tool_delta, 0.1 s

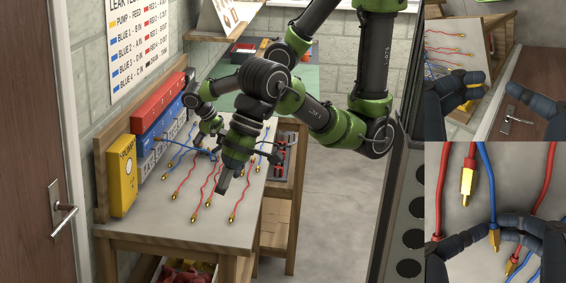R 5 754 1618, -6 100 -1, -99 -6 -16, 11, tips 0 -16 128, 12 11 130, -12 13 130. L 41 472 884, -15 90 41, -35 34 -87, 24, tips 0 21 130, 12 -20 130, -12 -20 131. Base. Camera 1614, 1 40 92, 100 -2 0

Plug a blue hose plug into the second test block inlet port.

R500500484500500500489t500512493i500491495m500490494 L500500500500500500501t500500500i500500500m500500500 B500500500
